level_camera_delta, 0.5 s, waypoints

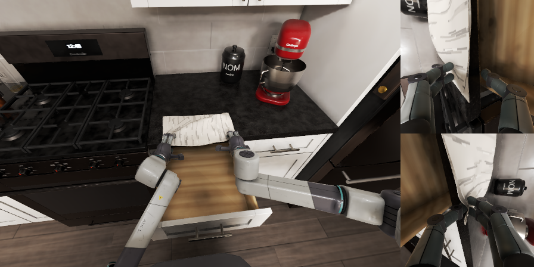R 141 558 499, -3 47 88, -1 -88 47, 0, tips 0 -6 146, 12 7 147, -12 5 148. L -125 577 478, 12 46 88, -7 89 -46, 50, tips 0 34 146, 12 -32 147, -12 -32 147. Camera 1484, 1 73 69, 100 -1 0

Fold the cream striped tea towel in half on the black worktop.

R500502500500500500500t500531479i500474485m500473484 L500494497500500500481t500489500i500509500m500509500
